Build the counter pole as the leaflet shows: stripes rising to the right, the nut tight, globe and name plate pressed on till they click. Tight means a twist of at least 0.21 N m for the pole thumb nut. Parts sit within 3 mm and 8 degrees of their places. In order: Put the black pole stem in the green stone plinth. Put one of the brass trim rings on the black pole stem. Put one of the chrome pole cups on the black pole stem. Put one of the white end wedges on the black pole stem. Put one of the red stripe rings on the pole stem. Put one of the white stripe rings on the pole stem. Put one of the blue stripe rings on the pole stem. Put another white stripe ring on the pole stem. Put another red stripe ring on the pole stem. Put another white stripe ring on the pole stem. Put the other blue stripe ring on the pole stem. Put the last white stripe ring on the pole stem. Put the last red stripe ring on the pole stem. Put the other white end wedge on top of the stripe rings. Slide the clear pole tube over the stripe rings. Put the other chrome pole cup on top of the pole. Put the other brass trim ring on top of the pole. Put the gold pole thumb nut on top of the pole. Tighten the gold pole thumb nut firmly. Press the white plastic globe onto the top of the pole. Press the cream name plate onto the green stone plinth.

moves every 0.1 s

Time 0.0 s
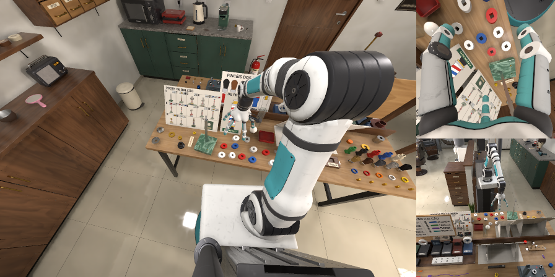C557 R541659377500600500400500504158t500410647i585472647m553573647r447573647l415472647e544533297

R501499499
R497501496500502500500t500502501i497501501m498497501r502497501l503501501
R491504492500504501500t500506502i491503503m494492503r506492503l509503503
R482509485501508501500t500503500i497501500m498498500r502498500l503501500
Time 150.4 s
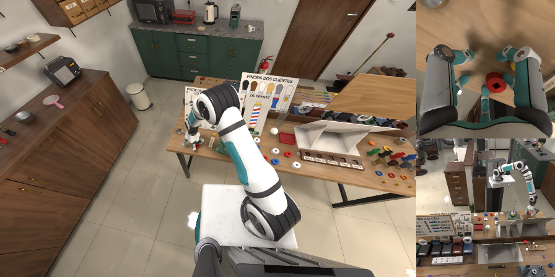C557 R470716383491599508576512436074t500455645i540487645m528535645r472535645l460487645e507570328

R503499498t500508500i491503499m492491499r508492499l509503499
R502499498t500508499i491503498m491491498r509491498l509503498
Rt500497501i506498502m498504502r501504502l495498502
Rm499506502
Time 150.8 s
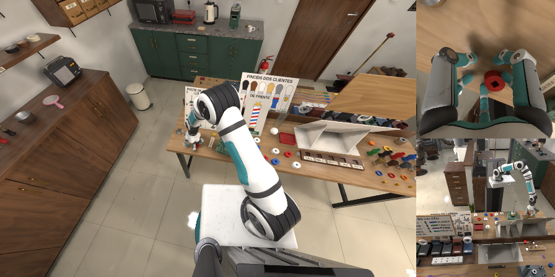C557 R470716383491599508576513436067t500460646i536488645m528531646r472531646l464488645e507570328

Rm499507502r501507502
Ri503499501m497506501r503506501
Rm497505500
R501498499m496504500r504504500
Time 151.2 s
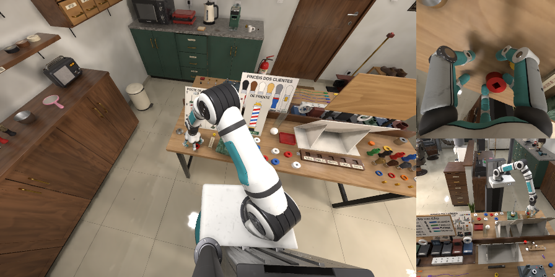C557 R470716383491599508576512436075t500456646i542486647m528537647r472537647l459486647e507570328

R501496498
R501492499m496500499r504501499
R501487499m495499499r505499499
R501486500m495498499
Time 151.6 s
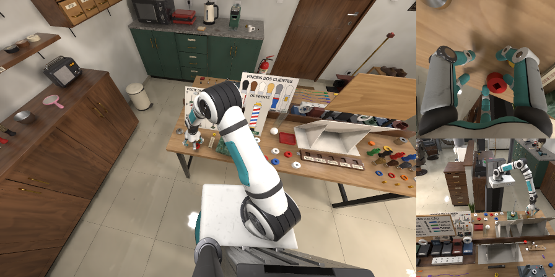C557 R470712383491599508576513436077t500456646i542486647m528539647r472539647l459486647e507568326

R501487500m495498499r505498499
R501492499m494497499r506497499
R501496499m494496499
Rr506496499
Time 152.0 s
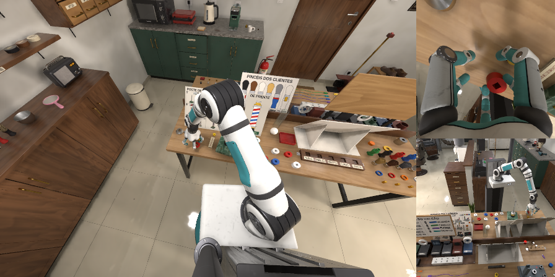C557 R470710383491599508576513436075t500456646i542486647m528537647r473538647l459486647e508566325

Rm493496499
Rm493497498r507496498
Rm493497498
R501498499
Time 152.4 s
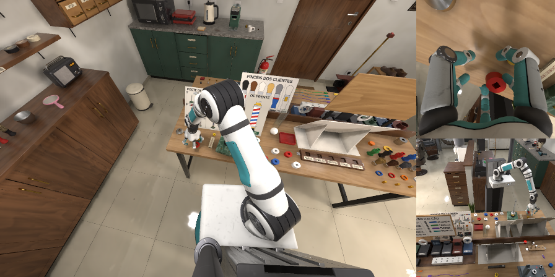C557 R470710383491599508576512436073t500456646i542486647m527535646r473535646l459486647e508566325

R503492499r508498499
R507484499499499499500m492498499
R514471499498497498500
R520461500497496497500m492499499r509498499
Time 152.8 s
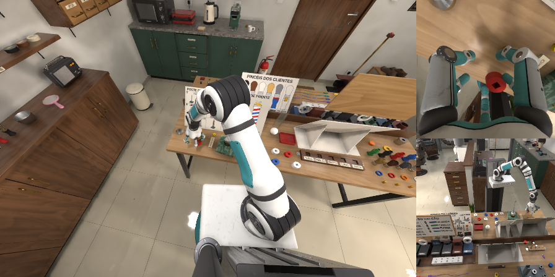C557 R474701383492600506578510438072t500456646i542486647m527535646r473535647l459486647e511561323

R525454500497495496500
R528453500497494495500
R528452500496494494500m491499499
R529452500496494494500r510499499
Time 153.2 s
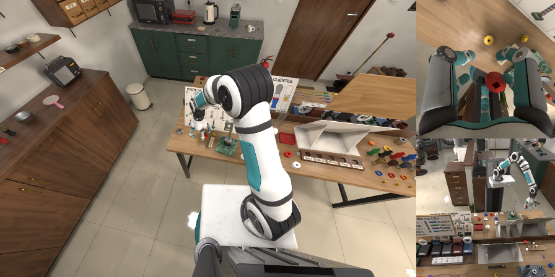C557 R486681383499600501583501445072t500456646i542486647m527535647r473535647l459486647e519550316

R529451500496495495500r510499498
R529450500496495495500m490499498
R529451500497494494500
R529452500497494494500r510499498
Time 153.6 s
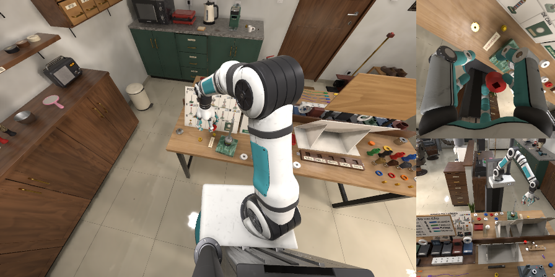C557 R498661383506600497587493452073t500456646i542486647m527535647r473535647l459486647e526542308

R529453500497494494500m489499498
R531455501497494494500
R536460501497494494500r511499498
R540467500497495494500m489499498
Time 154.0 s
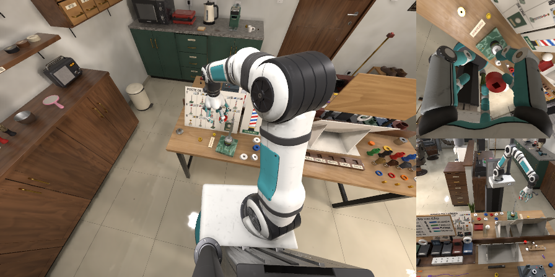C557 R512643384515599494590484460073t500456646i542486647m527536647r473535647l459486647e532537302

R539476500497495494500
R534485500498496495500m488499498
R522494499r512499498
R512501498
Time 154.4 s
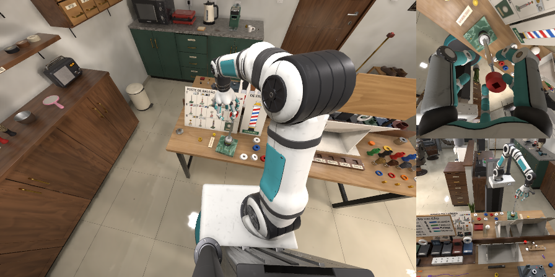C557 R524638384520598492591479464073t500456646i542486647m527536647r473535647l459486647e536535299

R505504499500499499500
R502503499
Rm487498498
Rr513499498
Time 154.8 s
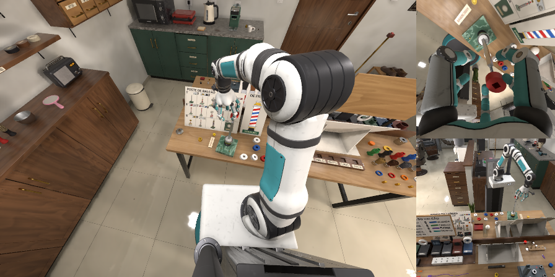C557 R525640384521598492591478465073t500456646i542486647m527536647r473535647l459486647e536535299

hold
hold
hold
R501503499499500499500m486498498
R501508499
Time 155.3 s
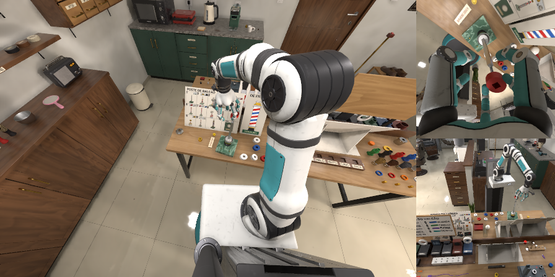C557 R525640384521597492591477465073t500456646i542486647m527536647r473536647l459486647e536536300

R500515499499499499500r514499498
R500520499499499498500m486498497
R500525498r514498497
R500527498
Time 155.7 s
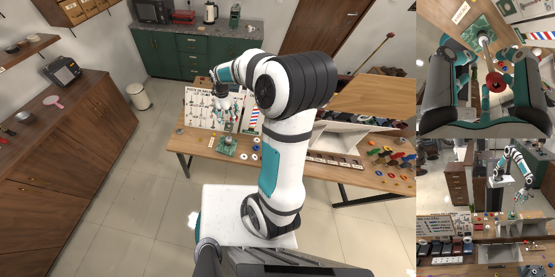C557 R524649384524597490591474467073t500456646i542486647m527536647r473537647l459486647e534538304

R501531499
R501534499m485498497
R502538499r514498497
R502541499
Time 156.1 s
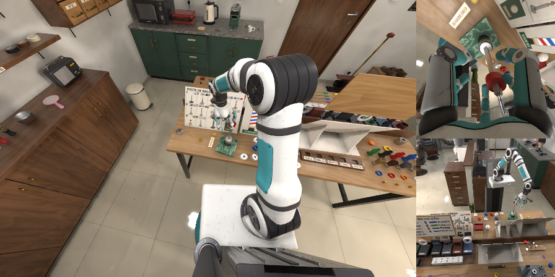C557 R524663384524597490591474467073t500456646i542486647m527536647r473536647l459486647e532542311

R502542499
R502543499r515498497
R501543499m485498497
R501541499
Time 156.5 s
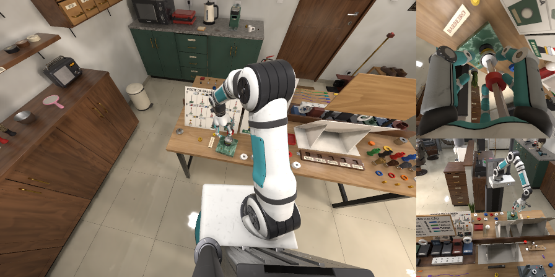C557 R525682384524597490591474466072t500456646i542486647m527535647r473535646l459486647e530550320

R501536499m484498497
R502529498
R501519498
R501510499t500498501i502499500m485500497r515500498l498500500
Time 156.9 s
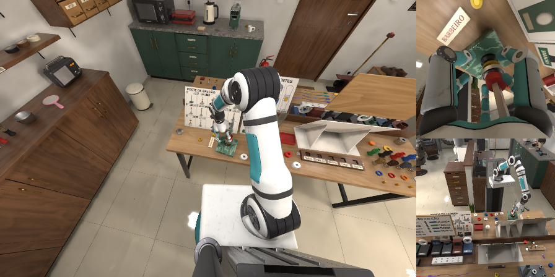C557 R525695384524597490591474466072t500456646i542486647m526535647r473535646l459486647e528557326

R498504500t500494500i505498500m488503497r512504498l494498500
R495501501t500491500i509497500m490507497r510508498l491497500
R494501501t500490500i511497500m493510498r507511499l489497500
R494501502t500490500i511497500m496512499r504512499l489497500
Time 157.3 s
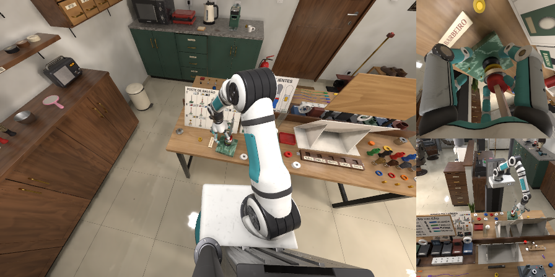C557 R523697384524597490591474467087t500447647i549484647m527543646r473543646l451484647e527558327

R496500502m497510499r502510499
R497499501t500500499i501500500m495505499r505505499l499500500
Rt500499500i501500500m499503500r501504500l499499500
R500499499t500496500i504499500m502505500r498505500l496498500
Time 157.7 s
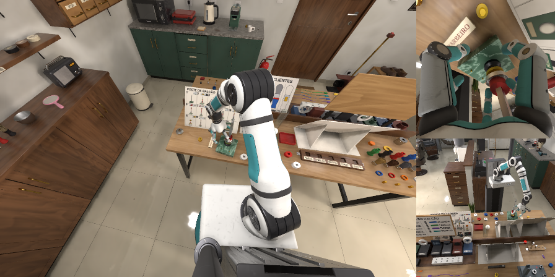C557 R521697385524597491591475466100t500443646i555482647m528551645r472552646l445482647e526559327

Rt500492501i507498500m505507501r495507500l493498500
Rt500494500m506506501r494506500
Rm507502501r493502500
Rm506497501r494497501
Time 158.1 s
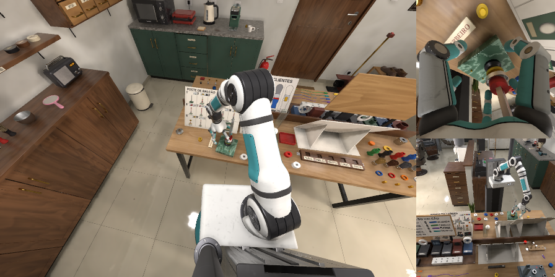C557 R521697385524597491591475466116t500435647i561480647m534557647r466557646l439480647e526559328

Rt500496500i504498500m507498500r494499500l496498500
Rt500495500i505498500m505500500r495500500l496498500
Rt500496500r497501500
hold
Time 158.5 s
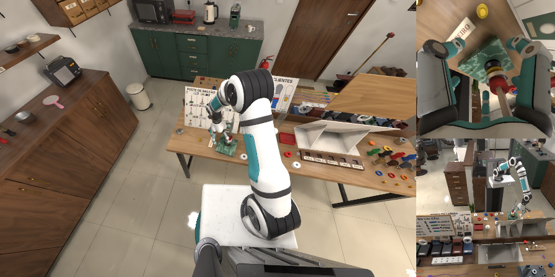C557 R521697385524597491591475466122t500431647i566479647m540556647r459556647l435479647e526559328

Rl499500500
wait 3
R496495500
R491490503
R483482507
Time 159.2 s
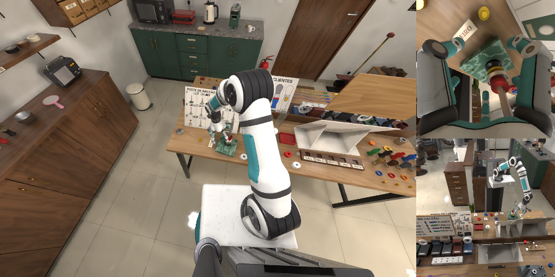C557 R519695386524597491591475466123t500431647i566479647m541556647r459556647l434479647e525558327

R479476510i499500500
R485470515500501501500
R495468521501501502500t500501500m500499500r501499500l501500500
R508466527501501503500t500503500i497501500m498497500r503496500l504501500
